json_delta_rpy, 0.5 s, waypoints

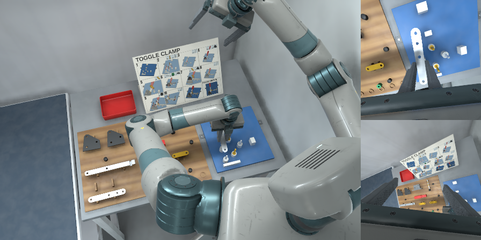R 683 221 557, 23 43 -87, -2 -89 -45, 128. L 517 116 110, 0 0 -100, 26 -97 -1, 24. Camera -100 211 1292, 50 8 -86, 13 -99 -1

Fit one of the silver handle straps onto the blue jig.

{"right": {"position": {"x": 0.0, "y": 0.1, "z": -0.1}}, "left": {"position": {"x": 21.1, "y": -44.4, "z": -19.9}, "rotation": {"roll": -0.3, "pitch": 0.0, "yaw": 7.1}, "grip": 0.00}}
